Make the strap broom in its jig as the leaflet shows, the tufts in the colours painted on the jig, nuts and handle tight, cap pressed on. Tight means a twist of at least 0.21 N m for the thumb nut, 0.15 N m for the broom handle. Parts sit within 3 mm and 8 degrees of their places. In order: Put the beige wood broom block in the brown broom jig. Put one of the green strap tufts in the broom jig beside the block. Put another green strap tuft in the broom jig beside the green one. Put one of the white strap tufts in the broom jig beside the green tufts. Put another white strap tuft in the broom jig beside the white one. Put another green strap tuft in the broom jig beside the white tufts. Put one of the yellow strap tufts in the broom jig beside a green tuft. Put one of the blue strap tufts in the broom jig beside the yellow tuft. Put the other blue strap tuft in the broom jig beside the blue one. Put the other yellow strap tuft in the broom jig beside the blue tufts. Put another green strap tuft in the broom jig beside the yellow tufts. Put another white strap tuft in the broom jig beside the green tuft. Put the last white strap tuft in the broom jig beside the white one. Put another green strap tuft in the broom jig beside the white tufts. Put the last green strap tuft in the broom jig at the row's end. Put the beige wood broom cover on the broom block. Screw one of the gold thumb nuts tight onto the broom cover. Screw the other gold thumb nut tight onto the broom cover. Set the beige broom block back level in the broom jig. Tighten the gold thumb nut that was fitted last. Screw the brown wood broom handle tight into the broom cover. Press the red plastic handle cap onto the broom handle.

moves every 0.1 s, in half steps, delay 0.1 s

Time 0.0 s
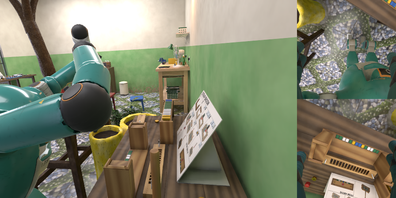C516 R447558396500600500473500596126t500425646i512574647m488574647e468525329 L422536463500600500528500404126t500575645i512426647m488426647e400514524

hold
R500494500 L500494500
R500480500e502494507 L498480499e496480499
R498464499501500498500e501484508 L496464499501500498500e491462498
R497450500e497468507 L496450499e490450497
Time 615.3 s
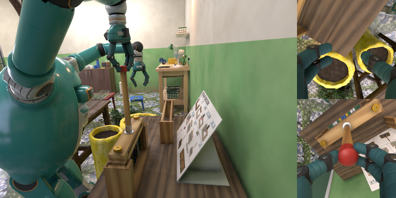C516 R474515414500600500564500577019t500482644i512518646m488518646e460468341 L482555534500600499407500463045t500532645i512469647m488469647e415497568

hold
R500502500
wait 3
R500504500
hold
hold
R500504500
hold
hold
R500508500
R500512500
R500516500e498498499
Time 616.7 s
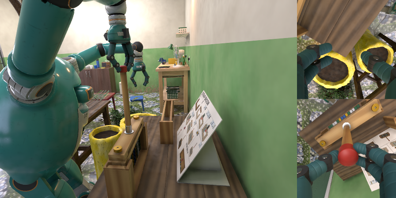C516 R474516414501600500564500577019t500482644i512518646m488518646e460468341 L482555534500600499407500463045t500532645i512469647m488469647e415497568

R501520498
R501524498
R501528498
R498530499
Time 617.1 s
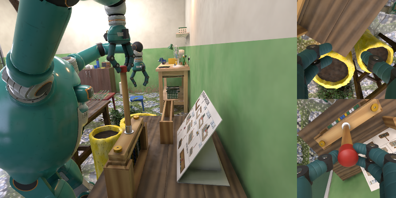C516 R474516414501600501564499577019t500482644i512518645m488518645e459468341 L482555534500600499407500463045t500532645i512469647m488469647e415497568

R500532497
R501532498
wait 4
R500526497
R500522497
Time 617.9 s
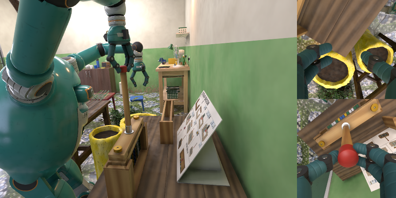C516 R474516414501600501564498577019t500482643i512518645m488518645e459468341 L482555534500600499407500463045t500532645i512469647m488469647e415497568

R501516498
R500508500
R498504499
R500500500
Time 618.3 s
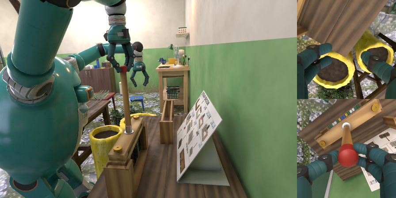C516 R474516414501600500564499577019t500482643i512518645m488518645e459468341 L482555534500600499407500463045t500532645i512469647m488469647e415497568

hold
R500502500
hold
hold
R501500498
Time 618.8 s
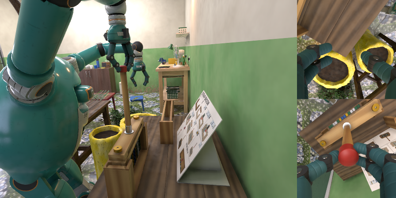C516 R474516414500600500564500577019t500482643i512519645m488519645e459468341 L482555534501600499407500463045t500532645i512469647m488469647e415497568

hold
R500498500
hold
hold
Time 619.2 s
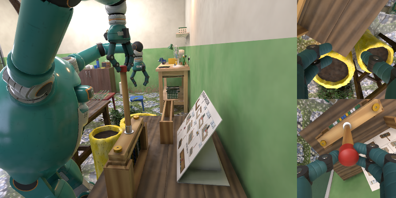C516 R474515414500600500564500577019t500482643i512519646m488519646e459468341 L482555534500600499407500463045t500532645i512469647m488469647e415497568

hold
Rt500516493i500486495m500486495
Rt500501500i500499500m500499500
R500500500t500499500i500501500m500501500
Rt500498500i500503500m500503500
Rt500497500i500503500m500503500
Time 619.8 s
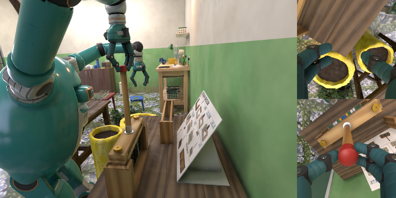C516 R474515414500600500564500577022t500480644i512520646m488520646e459467341 L483555534500600499407500463045t500532645i512469647m488469647e415497568

Rt500492500i500509500m500508500
Rt500481501i500517500m500518500
Rt500479501i500519500m500520500
Rm500515500
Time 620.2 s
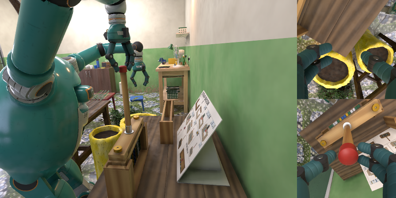C516 R473515414500600500564500577046t500468645i512532646m488532646e459467341 L482555534500600499407500463045t500532645i512469647m488469647e415497568

Ri500508500
hold
hold
hold
hold
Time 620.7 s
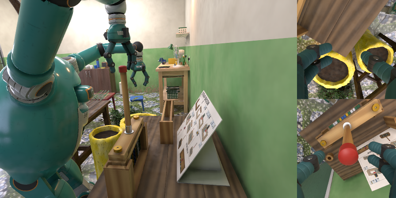C516 R473515414500600500564500577069t500456645i512542646m488543646e459467341 L482555534500600499407500463045t500532645i512469647m488469647e415497568

R502502501t500509500i500491500m500491500
Rt500512500i500488500m500488500
Rt500512500i500488500m500488500
R500502500t500504500i500497500m500497500
Rt500515497i500489498m500489498
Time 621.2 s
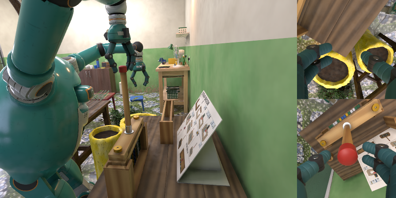C516 R474515414500600500564500577046t500468645i512531646m488532646e459467341 L483555534500600499407500463045t500532645i512469647m488469647e415497568

Rt500502500i500498500m500498500
Rt500515497i500488498m500488498
Rt500500501i500499501m500499501
Rt500502501i500497501m500497501
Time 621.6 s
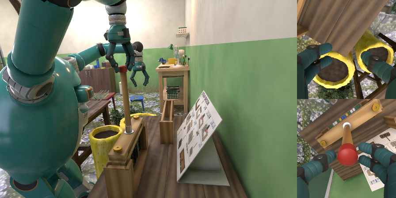C516 R474515414500600500564500577027t500479644i512523645m488524645e459468341 L483555534500600499407500463045t500532645i512469647m488469647e415497568

Rt500501502i500498501m500498501
Ri500496500m500496500
Rt500504500i500495500m500495500
Rt500505500i500495500m500496500
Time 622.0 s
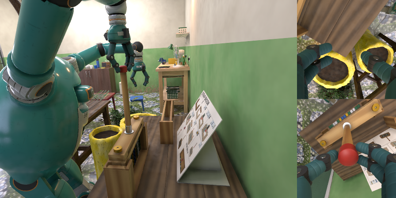C516 R474515414500600500564500577025t500479645i512521647m488521646e459468341 L483555534500600499407500463045t500532645i512469647m488469647e415497568

Rt500501500m500499500
Rt500507498i500496499m500496499
Rt500520491i500486494m500485494
Rt500531483i500476490m500476490
Rt500533481i500474488m500474488
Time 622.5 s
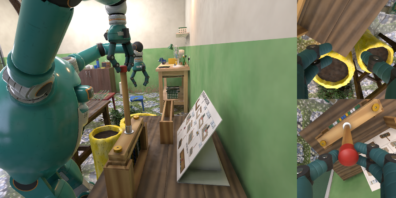C516 R474515414500600500564500577020t500482645i512519646m488520646e459468341 L483555534500600499407500463045t500532645i512469647m488469647e415497568

Ri500474488m500473488
R500494500i500473488
R500490500
R500488500
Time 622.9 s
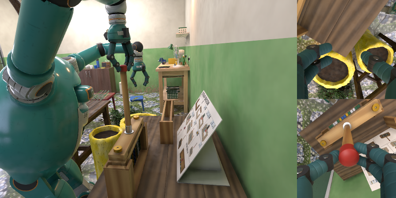C516 R474514414500600500564500577019t500483644i512519646m488520646e459467341 L483555534500600499407500463045t500532645i512469647m488469647e415497568

R502488501
R502486501
R500484500
R498478499
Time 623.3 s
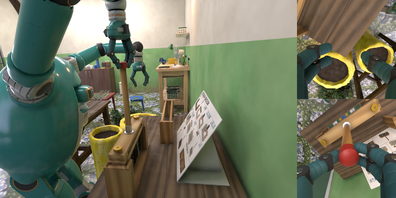C516 R474511414500600500564500577019t500483644i512519646m488520646e459467342 L483555534500600499407500463045t500532645i512469647m488469647e415497568

R500474500
R499476502
R500480500
R500488500
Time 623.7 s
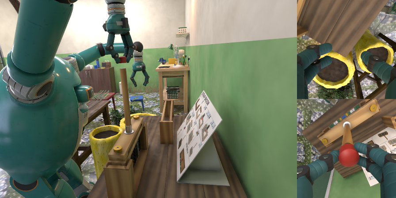C516 R474506414500600500564500577019t500483644i512519646m488520646e459465343 L482555534500600499407500463045t500532645i512469647m488469647e415497568

hold
hold
R498508499
R498516499e495500496
